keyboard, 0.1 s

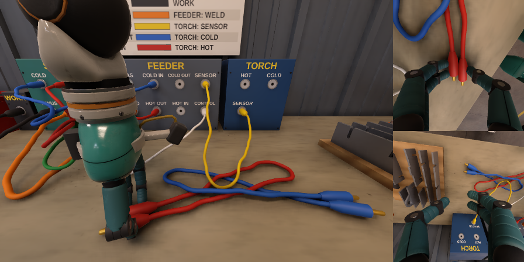R 302 -27 176, -3 98 20, -99 0 -16, 34, tips 0 -26 145, 12 25 147, -12 25 146. L -92 190 150, 0 100 1, 27 1 -96, 31, tips 0 23 145, 12 -26 146, -12 -24 146. Base. Head 0 23. Camera 210, 0 39 92, 100 0 0

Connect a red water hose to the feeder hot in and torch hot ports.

L> x15
